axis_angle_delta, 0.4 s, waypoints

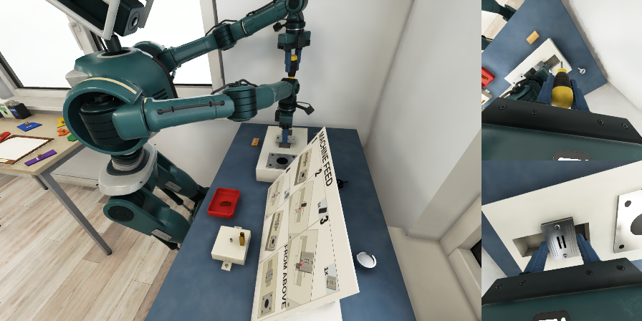R 548 54 78, 0 0 -100, -34 -94 0, 55. L 590 161 321, 0 1 -100, 94 34 0, 29. Base. Camera 316 -705 577, 4 79 -62, 99 -10 -7

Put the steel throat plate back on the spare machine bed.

right position: 0.0 0.0 -0.2; gripper: 4.6
left position: 0.0 0.0 0.0; gripper: 0.0
base: 0.0 0.0 0.0
